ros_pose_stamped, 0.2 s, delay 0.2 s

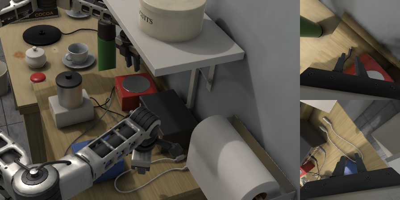R 443 -335 104, 12 21 -97, -46 -85 -24, 30. L 601 151 68, 14 5 -99, 44 -90 1, 29. Camera 130 -1008 954, 33 69 -64, 92 -38 6
right_pose: {position: {x: 0.4434, y: -0.3353, z: 0.1038}, orientation: {x: -0.962, y: 0.244, z: -0.031, w: 0.119}}
right_gripper: {position: 0.0295}
left_pose: {position: {x: 0.6012, y: 0.1509, z: 0.0682}, orientation: {x: -0.972, y: -0.223, z: -0.075, w: 0.011}}
left_gripper: {position: 0.0293}

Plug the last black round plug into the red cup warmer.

right_pose: {position: {x: 0.4433, y: -0.3352, z: 0.1039}, orientation: {x: -0.962, y: 0.244, z: -0.031, w: 0.119}}
left_pose: {position: {x: 0.6023, y: 0.1494, z: 0.0538}, orientation: {x: -0.969, y: -0.234, z: -0.083, w: 0.018}}
